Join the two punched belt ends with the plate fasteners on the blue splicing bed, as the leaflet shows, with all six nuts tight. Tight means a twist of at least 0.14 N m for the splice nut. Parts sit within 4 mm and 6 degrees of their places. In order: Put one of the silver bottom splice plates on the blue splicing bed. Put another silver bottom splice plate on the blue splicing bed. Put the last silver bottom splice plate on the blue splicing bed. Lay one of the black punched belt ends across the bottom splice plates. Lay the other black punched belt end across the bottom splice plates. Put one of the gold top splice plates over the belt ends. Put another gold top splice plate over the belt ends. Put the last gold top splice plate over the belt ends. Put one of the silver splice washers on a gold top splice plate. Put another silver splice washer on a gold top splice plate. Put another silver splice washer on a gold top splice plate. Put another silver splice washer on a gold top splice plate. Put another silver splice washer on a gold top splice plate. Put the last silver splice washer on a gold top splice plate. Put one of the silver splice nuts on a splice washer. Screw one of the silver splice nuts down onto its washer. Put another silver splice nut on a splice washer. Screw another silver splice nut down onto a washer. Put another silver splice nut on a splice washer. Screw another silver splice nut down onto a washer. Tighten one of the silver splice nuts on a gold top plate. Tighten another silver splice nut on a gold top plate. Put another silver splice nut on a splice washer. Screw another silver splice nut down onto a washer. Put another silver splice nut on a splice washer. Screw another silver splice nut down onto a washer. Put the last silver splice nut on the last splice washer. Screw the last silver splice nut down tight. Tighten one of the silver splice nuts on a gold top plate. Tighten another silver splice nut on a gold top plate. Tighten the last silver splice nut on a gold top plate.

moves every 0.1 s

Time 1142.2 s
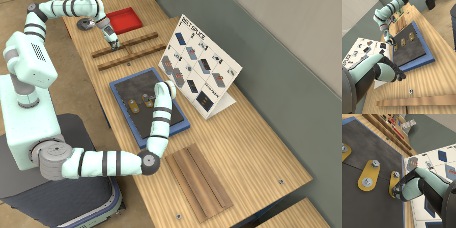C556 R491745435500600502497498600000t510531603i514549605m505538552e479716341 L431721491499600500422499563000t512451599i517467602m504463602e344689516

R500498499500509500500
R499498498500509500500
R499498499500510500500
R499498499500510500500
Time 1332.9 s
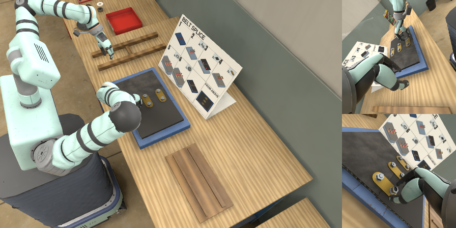C556 R460743420500600499588501548020t512517605i513561605m506536562e468660349 L425722481501600500421501562017t513481604i513439605m505463562e336678511

R500498499501449500500
R500499499501450501500
R500499498500452501500
R500499499501455501500
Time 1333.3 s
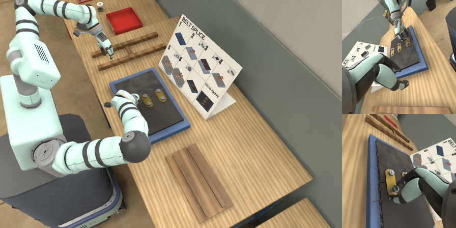C556 R460744419500600498521502598020t512517605i513561605m506536562e474669332 L425722481501600500421501562017t513481604i513439605m505463562e336678511

R500498501501457501500e510527488
R500498500501457500500e515544492
R500499499501453501500e515547502
R500499499500450502500e512540515
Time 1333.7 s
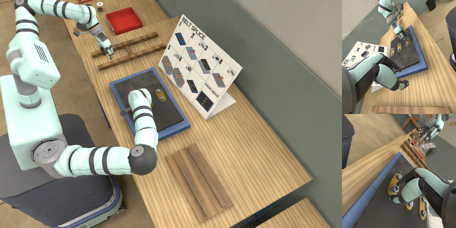C556 R460743419501600499455501589020t512517605i513561605m506536562e479684329 L425722481501600500421501562017t513481604i513439605m505463562e336678511

R499498500500449502500e508531527
R498497500501452501500e504521533
R497499500500461501500e502514531
R498499500500473501500e501508525
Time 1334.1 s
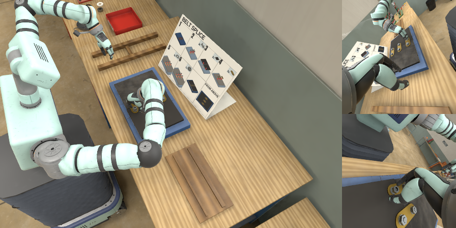C556 R460743419500600501411500545020t512517605i513561605m506536562e481693340 L425722481500600500421501562017t513481604i513439605m505463562e336678511

R499499500500486500500
hold
hold
R499498498
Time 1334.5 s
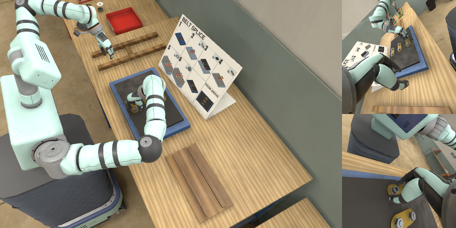C556 R460743420500600500404500528020t512517605i513561605m506536562e481694343 L425722481501600500421501562017t513481604i513439605m505463562e336678511

hold
Rt500504500i500498500
Rt500507500i500494500
Rt500507500
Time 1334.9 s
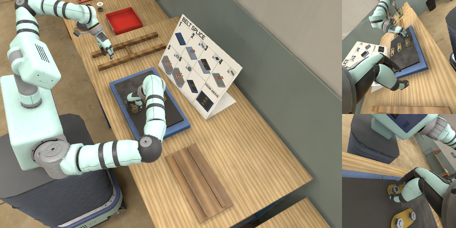C556 R460743420500600500404500528014t513521605i513558606m506536562e481694344 L425722481500600500421501562017t513481604i513439605m505463562e336678511

Rt500507500i500494500
Rt500506500i500494500
Rt500506500i500494500
Rt500507499i500499499
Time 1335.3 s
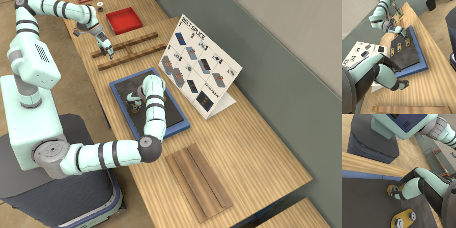C556 R460743420500600500404500528006t513527605i513554606m506536562e481694343 L425722481501600500421501562017t513481604i513439605m505463562e336678511

Rt500504499i501495499
Rt501508497i502491497m500500499
Rt501511496i502487496m500500497
R499499499500501500500t501512496i502486496
R499499499500510500500i502487496m500500497
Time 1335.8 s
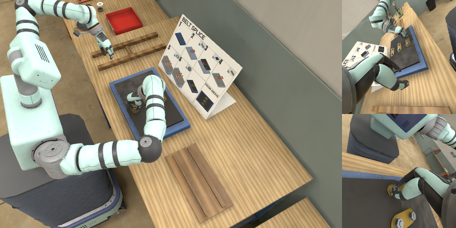C556 R460743420500600500404500529004t513528605i513553605m506537560e481694343 L425722481500600500421501562017t513481604i513439605m505463562e336678511

R499498498500522500500i502488496m500500497
R500498498500535500500
R500499498500545500500e496484470
R500499498500550500500t502512496m500500497e493474473
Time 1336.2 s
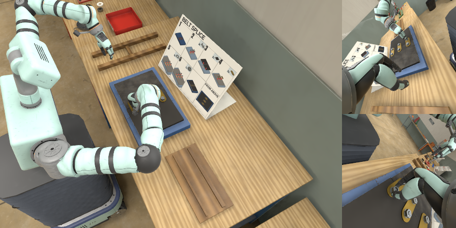C556 R460743419500600499437501578004t512528605i513553606m506537557e481690333 L425722481501600500421501562017t513481604i513439605m505463562e336678511

R501499499500551499500
R501499499501549500500
R500498499501545500500m500500498
R499499498500543500500
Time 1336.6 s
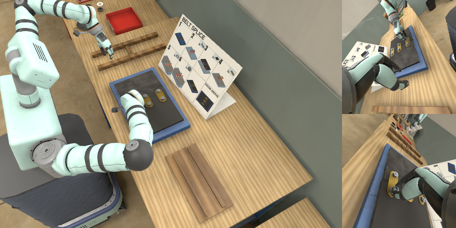C556 R460744419500600499504501600004t513529604i514553605m506537554e476675329 L425722481500600500421501562017t513481604i513439605m505463562e336678511

R500499499500545500500
R500498499501548499500m500501499
R500498499500550499500
R500499499500551500500e486476547
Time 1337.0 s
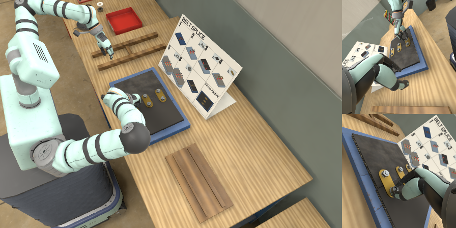C556 R459744419499600500570501572005t513528605i514552605m506538553e474668339 L425722481500600500421501562017t513481604i513439605m505463562e336678511

R500499499500552499500e477471553
R500498499500552499500e471472555
R501498499499552499500e467476552
R500499498499549499500
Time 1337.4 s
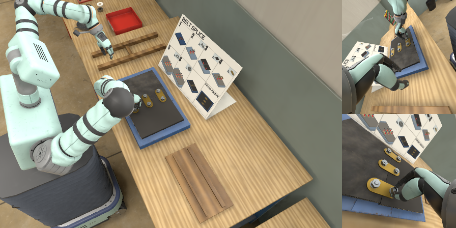C556 R460744420500600500600500501006t513526605i514551605m506538553e461655362 L425722481500600500421501562017t513481604i513439605m505463562e336678511

R500499498500540500500t502514496i501491497
R500498499500528500500e476491525
R500499499500514500500e484494515
hold
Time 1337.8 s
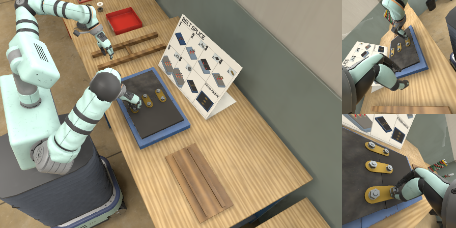C556 R460744420500600500594500467006t513526605i514551605m506538553e451651373 L425722481500600500421501562017t513481604i513439605m505463562e337678511

hold
R500499498500500500500t503512497i501492498
Rt501506499i500497499
R500499499t499500500i500501500
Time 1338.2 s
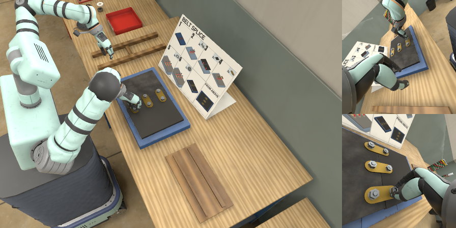C556 R460743420500600500594500467007t513525605i513551605m506538553e451651373 L425722481500600500421501562017t513481604i513439605m505463562e336678511

Rt499499500
Rt500499500i500502500
Rt500498500i500502500
Rt500497499i500504500
R499499499t501492499i500508500m500499504
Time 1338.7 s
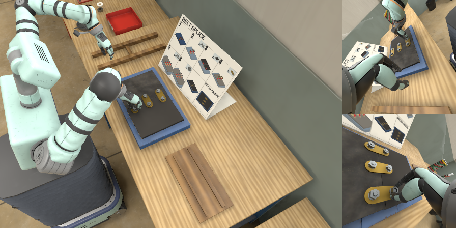C556 R460744420500600500594500467011t512523605i513554605m506538553e451651373 L425722481500600500421501562017t513481604i513439605m505463562e336678511

Rt500494499m500500505
Rt500496500i499505500m500500505
Rm499500505
R500499499500492500500m499499504
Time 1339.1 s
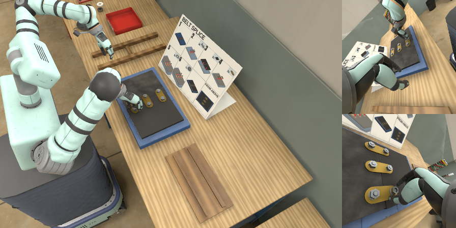C556 R460744420500600500595500469020t513517605i513561605m505537559e451651373 L425722481500600500421501562017t513481604i513439605m505463562e336678511

R500498498500479500500t500501500m500499504
R500498498500466500500m500500502
R500499498501456501500
R499499498501450501500
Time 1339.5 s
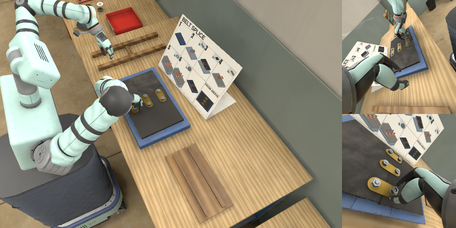C556 R460744420499600499599501515019t513517605i513561605m505536562e460654362 L425722481501600499421501562017t513481604i513439605m505463562e336678511

R499499498501449500500
R499499498501449500500
R499499499501448500500
R500499499501449500500
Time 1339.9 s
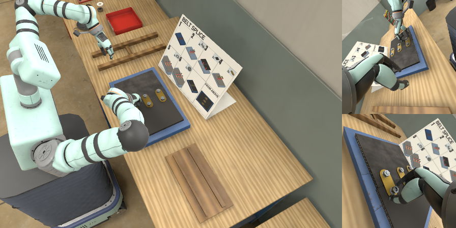C556 R459744420500600499551501586019t513517605i513561605m505537562e472665340 L425722481501600500421501562017t513481604i513439605m505463562e336678511

R500499498500452501500
R500499498500454501500
R500498500501457501500e507519486
R501498501502458501500e514540490
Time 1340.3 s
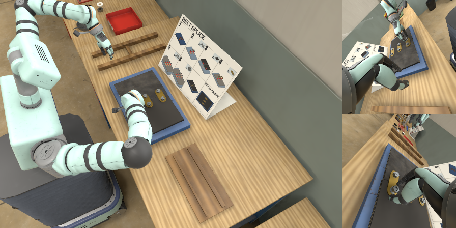C556 R460744419501600499486501599019t513517605i513561605m505537562e475672330 L425722481501600500421501562017t513481604i513439605m505463562e336678511

R501499500501455501500e516549498 Le502498500
R500499499500451501500e513543511
R498498499500448502500e509533524
R497499499500449502500e506525532
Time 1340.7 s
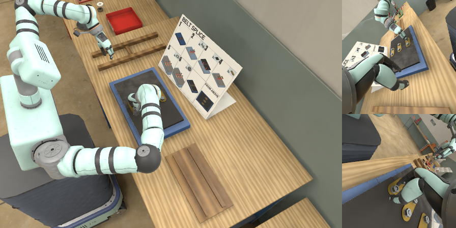C556 R460744419501600499428501570019t513518605i513561605m505537562e481690333 L425722480500600500421501562017t513481604i513439605m505463562e336678511

R498498500501458501500e503516531
R499499500500469501500e501510526
R499499499499483501500e500504517
R499498499500495500500
